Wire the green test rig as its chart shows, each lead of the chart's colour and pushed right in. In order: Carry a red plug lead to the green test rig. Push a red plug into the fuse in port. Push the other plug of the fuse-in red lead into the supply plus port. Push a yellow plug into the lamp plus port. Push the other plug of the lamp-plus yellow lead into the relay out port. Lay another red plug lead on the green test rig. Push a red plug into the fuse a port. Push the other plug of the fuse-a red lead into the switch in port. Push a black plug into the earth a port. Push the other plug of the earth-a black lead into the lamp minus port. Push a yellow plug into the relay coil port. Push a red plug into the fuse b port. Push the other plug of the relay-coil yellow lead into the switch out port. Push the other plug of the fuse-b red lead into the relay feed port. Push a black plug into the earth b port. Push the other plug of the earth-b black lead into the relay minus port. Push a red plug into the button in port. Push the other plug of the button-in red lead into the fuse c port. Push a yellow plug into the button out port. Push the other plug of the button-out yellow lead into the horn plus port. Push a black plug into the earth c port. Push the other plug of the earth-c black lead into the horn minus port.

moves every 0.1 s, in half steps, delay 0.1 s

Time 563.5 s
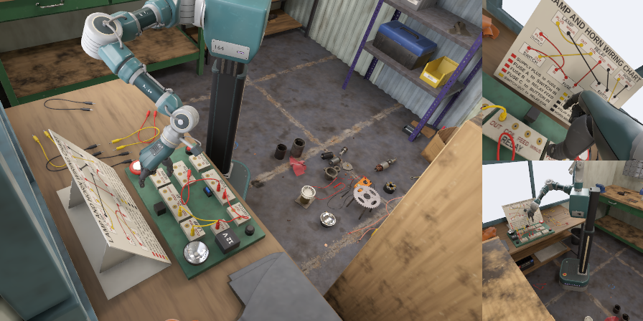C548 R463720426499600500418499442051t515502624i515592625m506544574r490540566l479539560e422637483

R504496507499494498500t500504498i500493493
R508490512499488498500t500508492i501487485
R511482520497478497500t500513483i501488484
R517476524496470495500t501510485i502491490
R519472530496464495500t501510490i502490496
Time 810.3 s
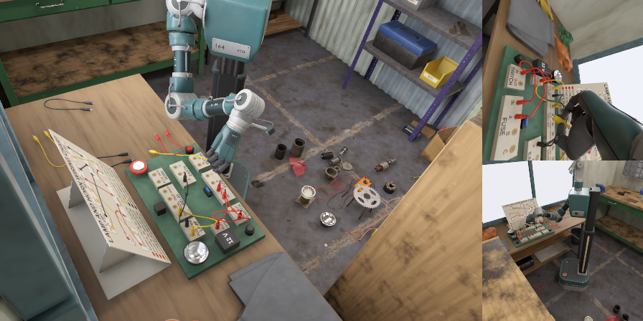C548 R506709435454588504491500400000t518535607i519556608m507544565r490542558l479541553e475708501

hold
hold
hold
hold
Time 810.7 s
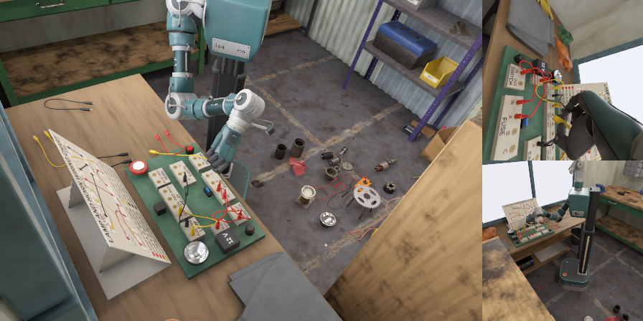C548 R506709435453588504490500400000t518535607i519556608m507544565r490542558l479541553e476708501

hold
hold
hold
hold
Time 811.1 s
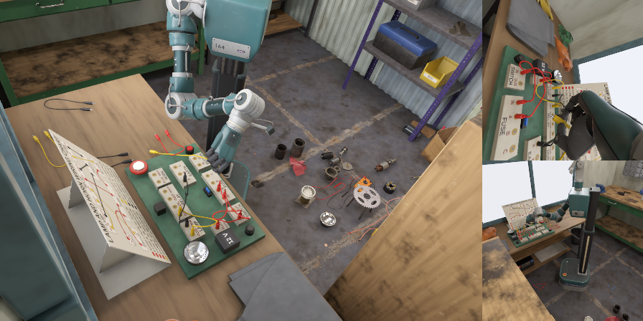C548 R506709435454588504490500400000t518535607i519556608m507544565r490542558l479541553e476708501

hold
hold
R494492502501500502500e510502503
R488484502501502504500e520506508
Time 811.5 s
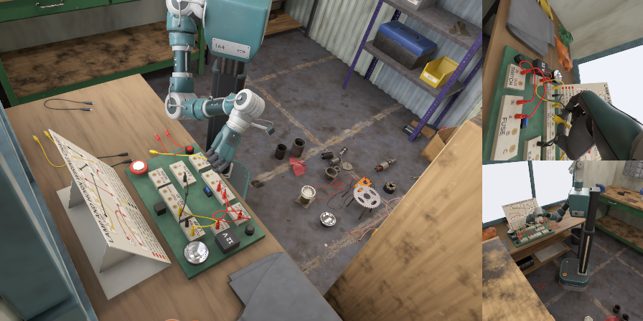C548 R506709435453588504491500400000t518535607i519556608m507544565r490542558l479541553e476708501

R477474501500504506500e527506510
R468468498501504508500e526502508
R460470495502504512500e513500502
R456480490501504515500
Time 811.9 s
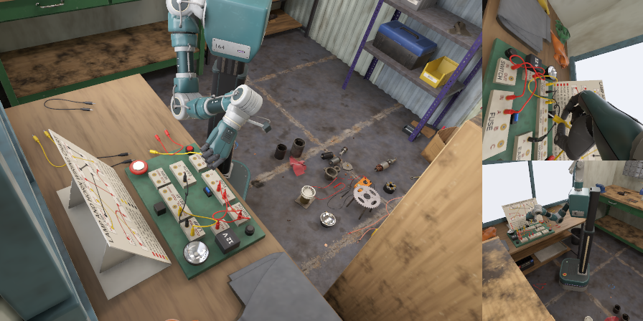C548 R501703434450586506488500401000t518535607i519556608m507544565r490542558l479541553e480709503

R454492482502506518500
R451502474503508522500
R452512470504510524500e465484478
R453518467503510522500e455480473
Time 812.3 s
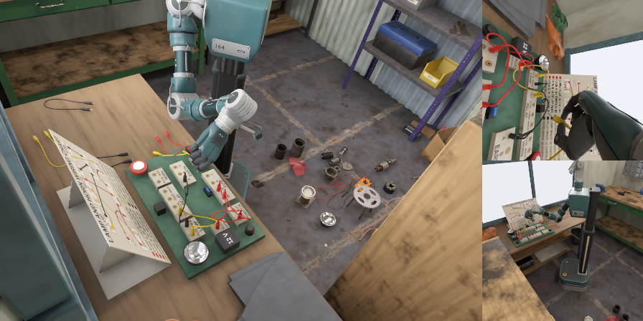C548 R490702430439579511483501401000t518535607i519556608m507544565r490542558l479541553e477707500

R456522469503508520500e453480474
R461526473504506518500e458480476
R467532477505504513500e464482483
R469536477506502511500
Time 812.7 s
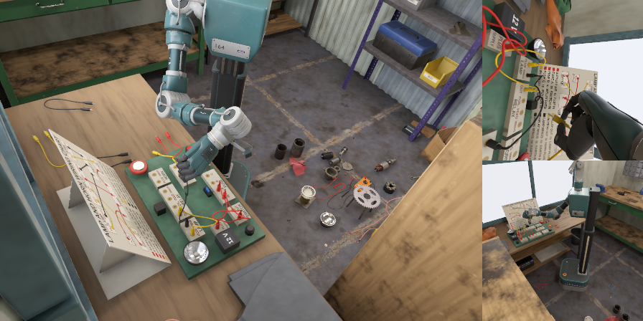C548 R481707424429569517478501403000t518535607i519556608m507544565r490542558l479541553e469703495

R471544478508500510500
R474546479508502510500
R482550483505502509500
R488550483505500509500e496494493
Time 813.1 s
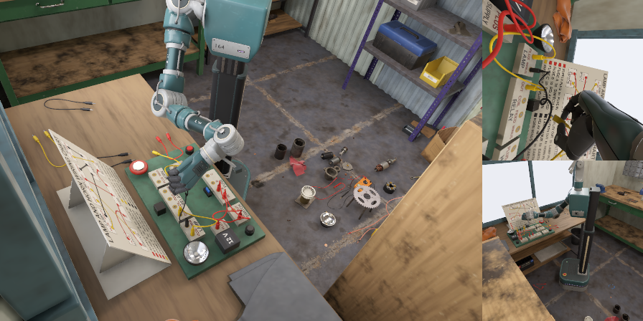C548 R474717419425562522476505403000t518535607i519556608m507544565r490542558l479541553e465702494

R494542487504500507500
R495528491t501504498
R499516498i500497499r500501499
hold
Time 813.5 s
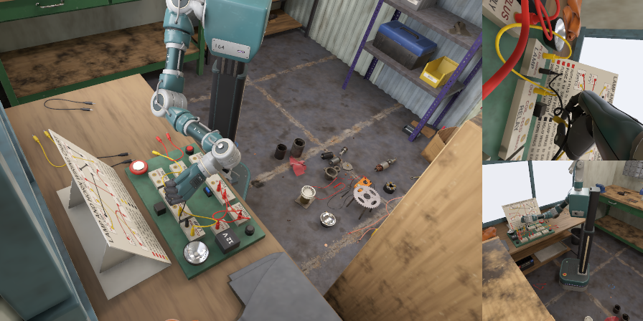C548 R473724417423559523475506403000t519535607i519556608m507544565r490542558l479541553e465701493

Rt499504498i500496498
hold
hold
hold
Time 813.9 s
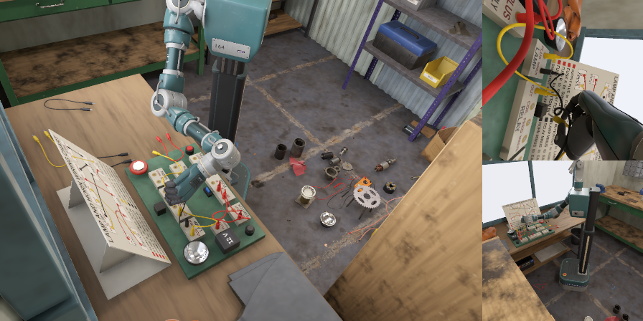C548 R473724417423559523475506403000t518535607i518557608m507544565r490543558l479541553e465701494

hold
hold
hold
hold
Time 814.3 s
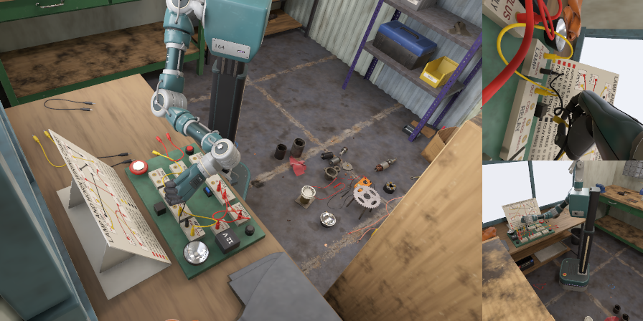C548 R473724417423559523475506403000t518535607i518557608m507544565r490543558l479541553e465702494

hold
hold
hold
R503498501501500502500
R503502501e498494494
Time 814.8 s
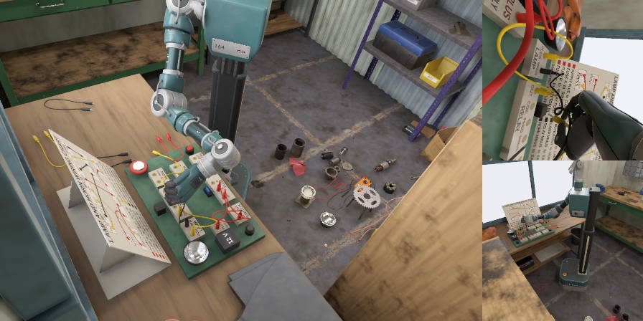C548 R473724417423559523475506403000t518535607i518557608m507544565r490543558l479541553e465701494

R503508501501502502500
R501512502501504502500e499494492
R503512501
R503510501499502503500
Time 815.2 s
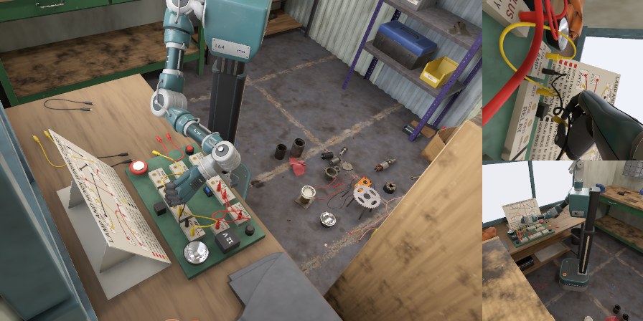C548 R473726417422558525474506404000t518535607i518557608m507544565r490543558l479541553e465701493

R503510501499504503500e504492494
R503512501
R504510499501502502500
R504512501501502502500
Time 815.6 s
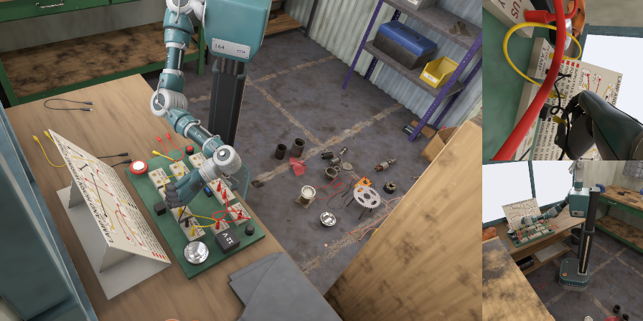C548 R473728417422557526472505404000t518535607i518557608m507544565r490543558l479541553e465700492

R504510501501504502500e506492492
R503510503
R501510502500504500500e501492491
R501508502
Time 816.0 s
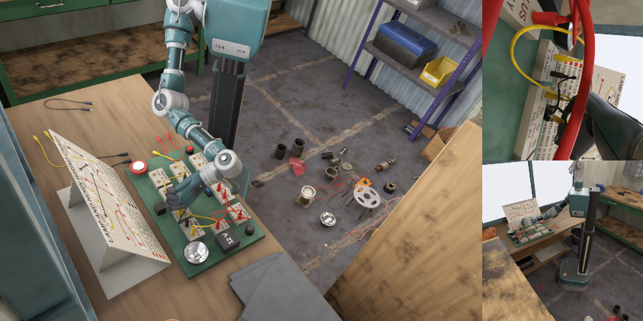C548 R473730417422556528470506405000t518535607i518557608m507544565r490543558l479541553e467699491

hold
R503500501501500502500
hold
hold
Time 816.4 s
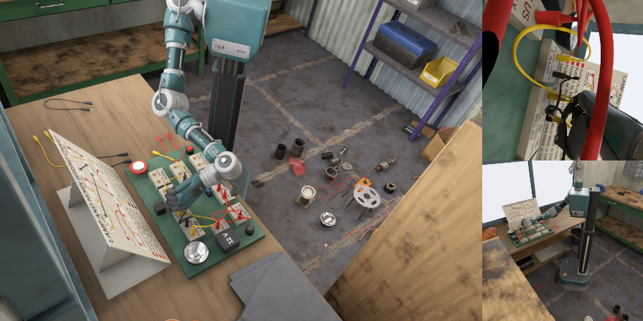C548 R473732417422555529469506405000t518535607i518557608m507544565r490543558l479541553e467698490

hold
hold
R501500502
R504504501e498492494
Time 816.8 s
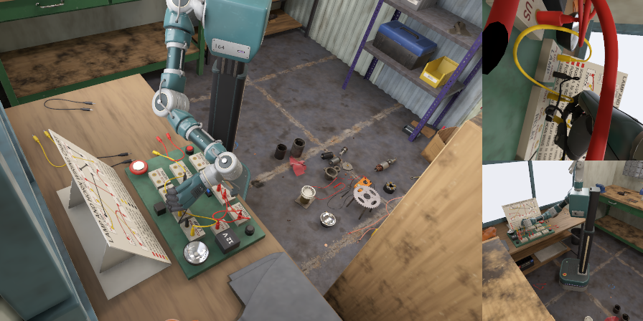C548 R473731417422555529469506405000t518535607i518557608m507544565r490543558l479541553e467698490

R506508500
R504504499e497490491
R501504502
Re491490492
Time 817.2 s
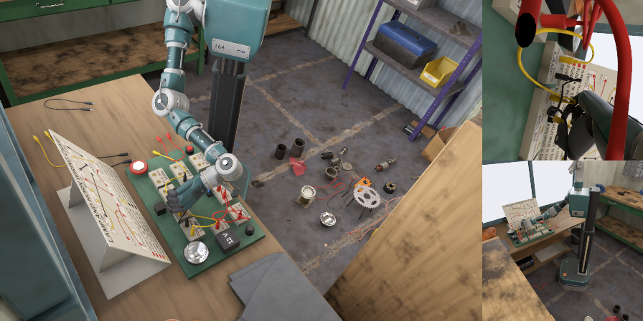C548 R474733416422555529469506405000t518535607i518557608m507544565r490543558l479541553e467697489

hold
R500500500e495488491
hold
Re495488491
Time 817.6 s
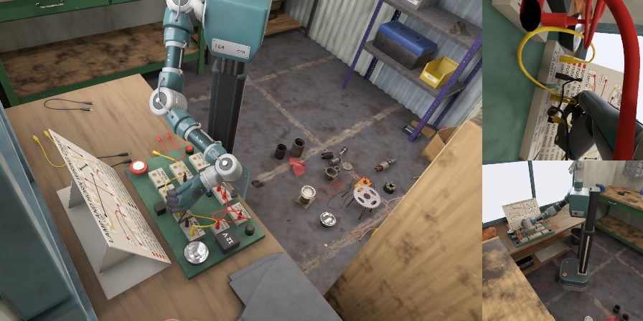C548 R474733416422555529469506405000t518535607i518557608m507544565r490543558l479541553e465696488

R503500501
hold
R503502501
R503502501
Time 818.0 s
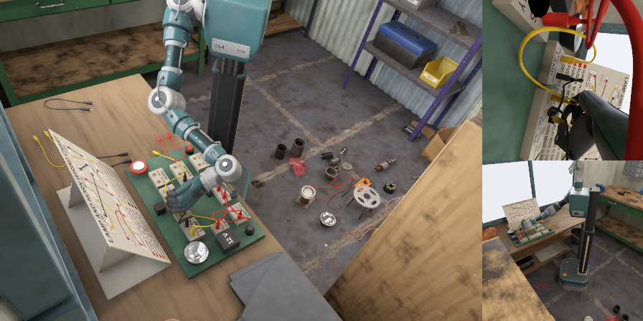C548 R474734416422555529469506405000t518535607i518557608m507544565r490543558l479541553e465694487

R501502502
R501502502e496494495
R501502502
R503502501
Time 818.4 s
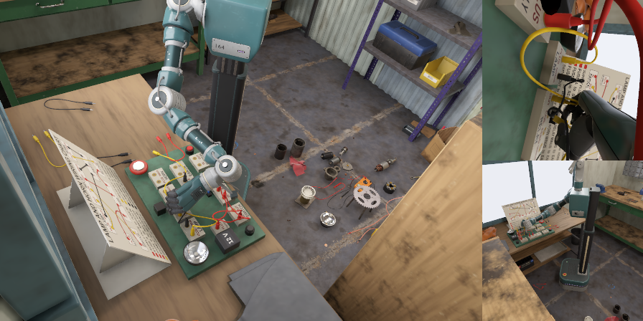C548 R474734416422555529469506405000t518535607i518557608m507544565r490543558l479541553e464694487

R503498501
hold
hold
hold
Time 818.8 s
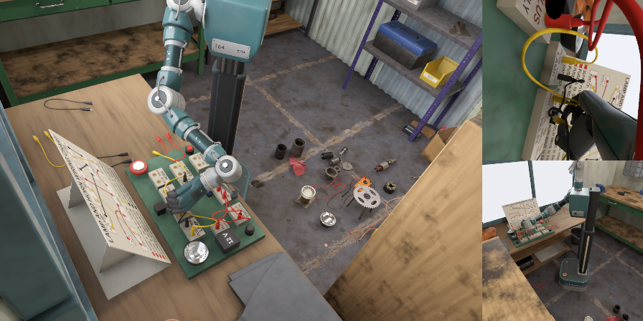C548 R474734416422555529469506405000t517535607i518557608m507544565r490543558l479541553e464694486

Rl500501499
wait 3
R501500502
R503500501
R504500501e500492494
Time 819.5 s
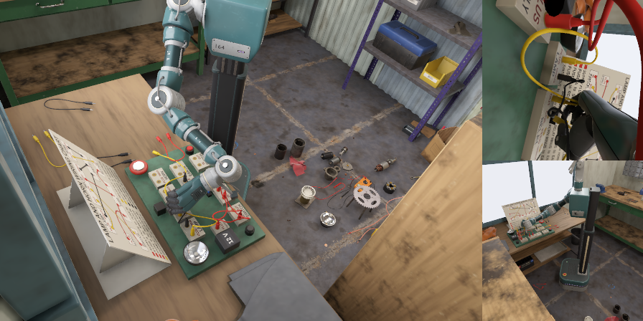C548 R474734416422555529469506405000t517535607i518557608m507544565r490543557l478542552e464694486

hold
R505500502e499490492
R507500502
Ri501496498l500499501e501488491
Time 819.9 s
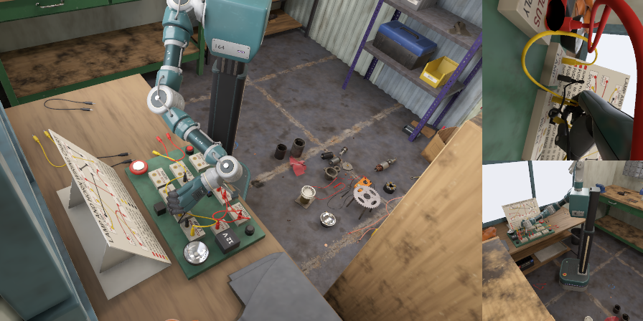C548 R475734416422555529469506405000t517535606i518557608m507544565r490543557l478542552e464692485

R506500500
R505500502t501505497i501495497m500501500e499488492
R507500502t501504498i501496498l501500500
R507500502i501495498e501488491
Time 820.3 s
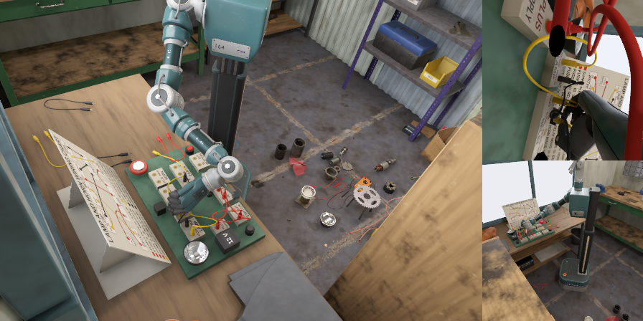C548 R475734416422555529469506405001t517535606i519557608m507544565r490543557l478541553e464690484

Rt501505498i501494497m500500499r500500499l500501499
R504500501t501506497e502488493
R505500502m500500498l500501499
R507500502t501505498i501495497e504488492
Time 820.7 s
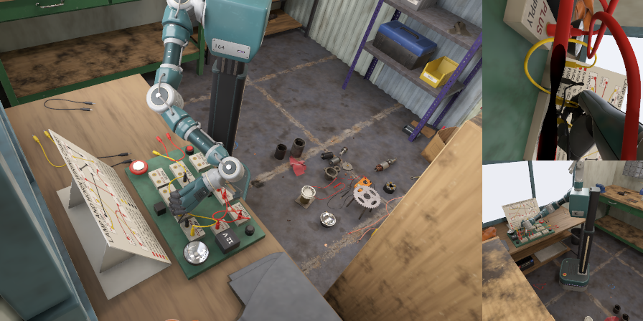C548 R476734416422555529469506405001t517535606i518557608m507545564r490543557l478542552e464688483

Rt501504499i501496498m499500500
Rt501505498i501495497m500500501
Rt501504498i501496498
Ri501495498l500499501
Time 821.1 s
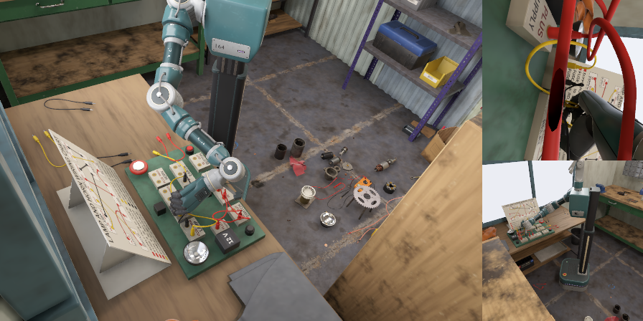C548 R477734416422555529469506405001t517535607i519557608m506545564r490543557l478542551e464687482

Rm500500501r500500501
Rt501505498i501495497
Rt501506497i501494496l501500500
Ri501493496m500500499r500500499l501501499
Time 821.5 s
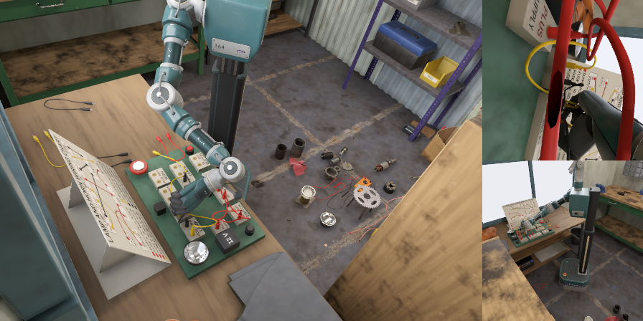C548 R477734416422555529469506405001t517535607i519557609m506545564r490543557l478541552e464687482

Rt501507497i501492496
Ri501493496
Rt501504498i501495498m500500499
Rm500500501
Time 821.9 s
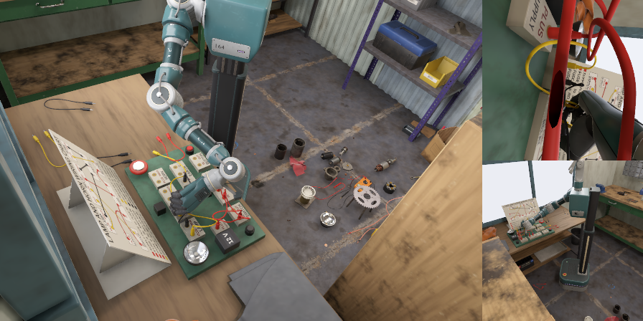C548 R477734416422555529469506405001t517535607i518557608m506545563r490543556l479542551e464687482

Rr499500501l500499501
Rt501505498i501494497
Rt501506497m500500499r499500500
Ri501493496l500501499
Rt501507497r500501499
Rt501505498i501495497
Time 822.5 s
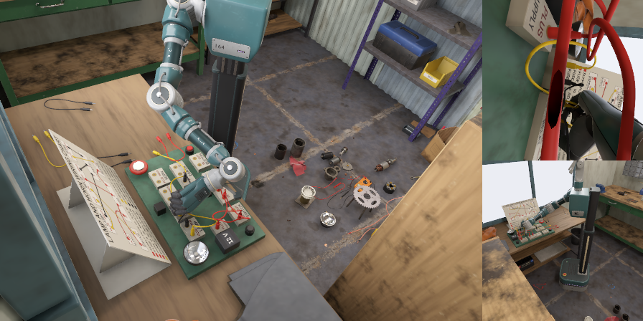C548 R477734416422555529469506405001t517535607i519557609m506545563r489543557l478542552e464687482

Rt501504498m500500501l501500500
Rt501505498r500499501l501499501
R503500501t501505497i501494497r500499500
R504500501t501506497m500500499l500500499e504492492
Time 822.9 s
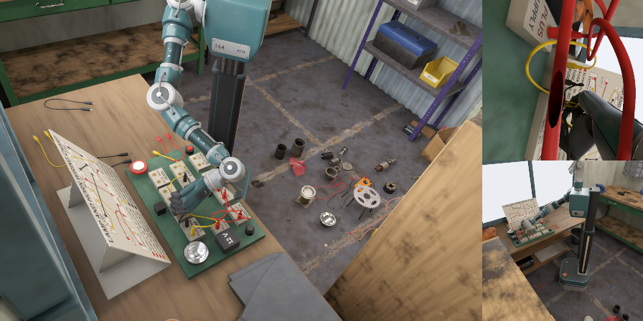C548 R477734416422555529469506405001t517535607i519557609m506545564r490543557l478542551e464687482

R504502499r500501499
R504502499e504488492
Ri501494496
Rt501507497i501493496
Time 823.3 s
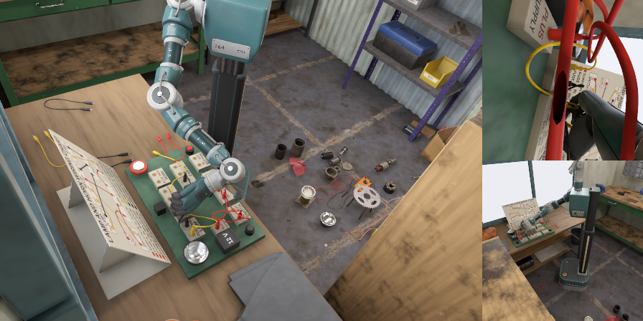C548 R477735415422555529469506405001t517535606i519557609m507545563r490543556l478542551e464685480

Rt501506498i501494497
Rt501506497
Rt501507497i501493496
Rt502508496i502491495
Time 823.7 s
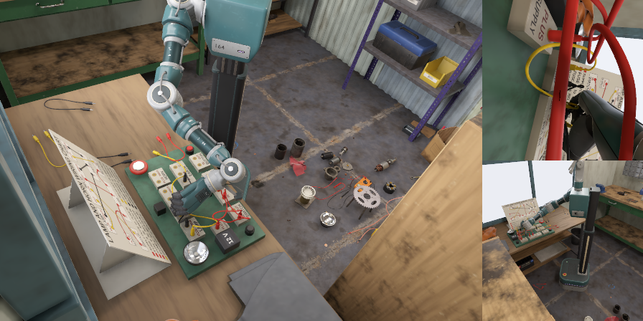C548 R477735415422555529469506405001t517535607i518557609m507545563r490543556l478542551e464685480

Rt502510495i502490494
Rt502511494
Rt502512494i502489493
R503502501
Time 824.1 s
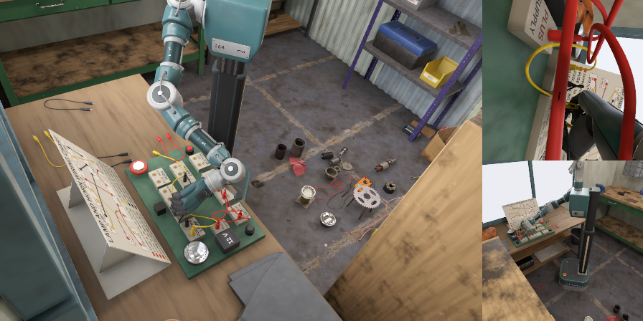C548 R477735415422555529469506405001t517535607i518557609m507545563r490543556l478542551e464685480

R503504503
hold
hold
R501502502500500500500
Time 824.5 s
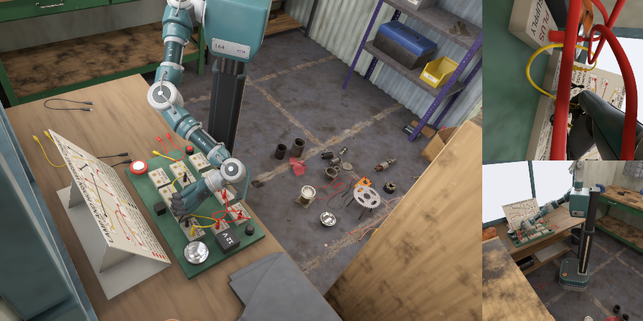C548 R477735415422555529469505405000t517535607i518557609m507545563r490543556l478542551e465685480

hold
hold
hold
hold
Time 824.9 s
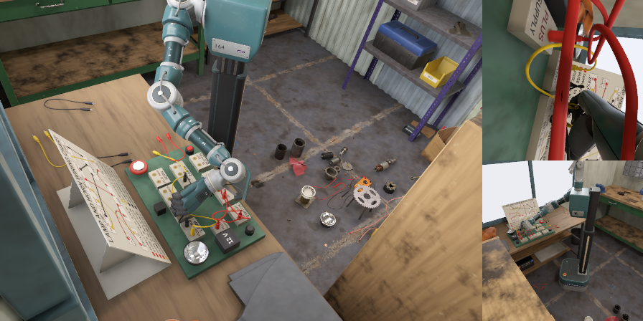C548 R477735415422556529469505405000t517535607i518557609m507545563r490543556l478542551e464685480

hold
hold
hold
hold
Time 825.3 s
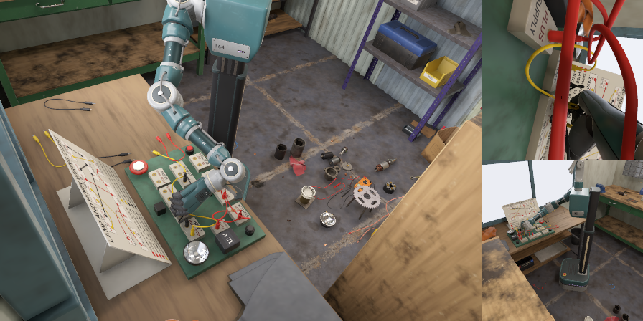C548 R477735415422556529469505405000t517535607i518557609m507545563r490543556l478542551e464685480

R501504504
R503506501
hold
hold
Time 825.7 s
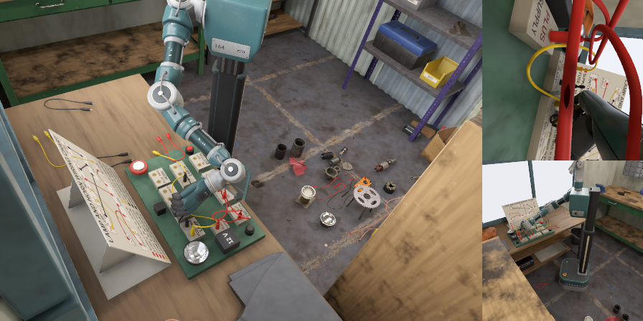C548 R477735415422556529469505405000t517535607i518557609m507545563r490543556l478542551e465685480

hold
hold
hold
hold
hold
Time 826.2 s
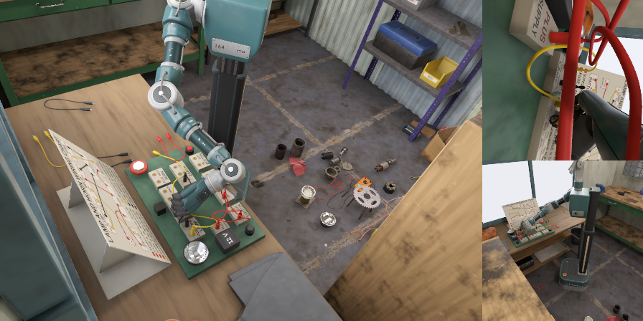C548 R477735415422556529469505405000t517535607i518557609m507545563r490543556l478542551e465685480

hold
hold
hold
R501504504
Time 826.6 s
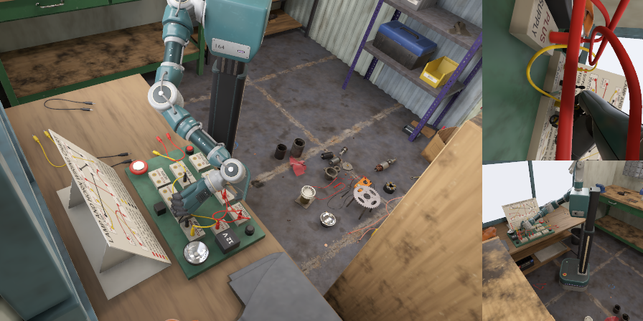C548 R477735415422556529469505405000t517535607i518557609m507545563r490543556l478542551e465685480

hold
R501504504
hold
hold
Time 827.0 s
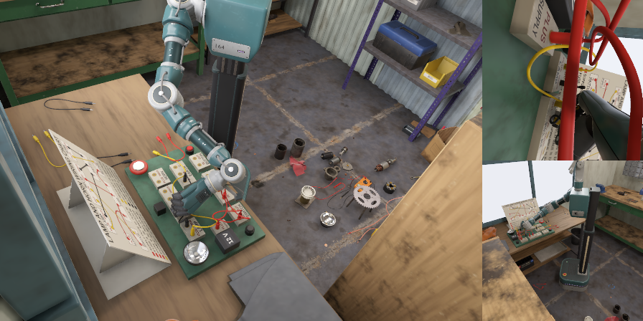C548 R477735415422556529469505405000t517535607i518557609m507545563r490543556l478542551e465685480

hold
hold
hold
hold
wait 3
